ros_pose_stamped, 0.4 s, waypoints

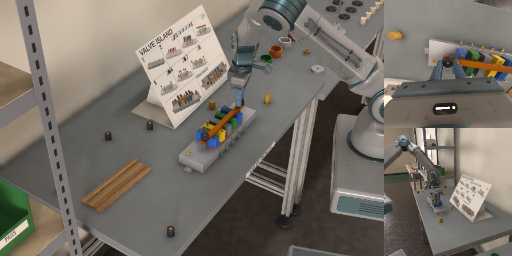R 489 -224 100, 1 0 -100, 8 100 0, 27. Base. Camera 297 1271 1148, 18 -77 -62, -97 -23 0
pose: {position: {x: 0.4889, y: -0.2239, z: 0.1004}, orientation: {x: 0.041, y: 0.999, z: 0.000, w: 0.004}}
gripper: {position: 0.0269}
base: {forward: 0.0000, left: 0.0000, turn_left: 0.000}

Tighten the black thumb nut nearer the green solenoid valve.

pose: {position: {x: 0.4874, y: -0.2224, z: 0.1006}, orientation: {x: 0.245, y: 0.970, z: -0.003, w: 0.001}}
gripper: {position: 0.0000}
